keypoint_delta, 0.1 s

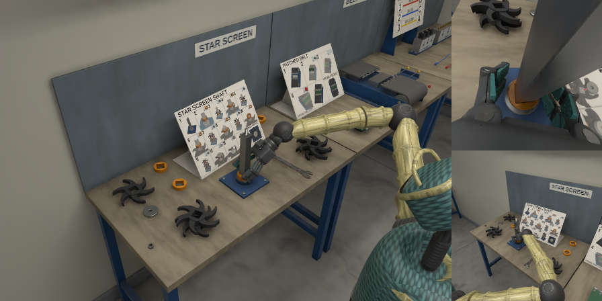R 73 1002 1201, -70 64 -30, -39 0 92, 74. Base. Camera 1062, 0 60 80, 100 0 0

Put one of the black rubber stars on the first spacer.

R512488504502502502503502502 B500500500
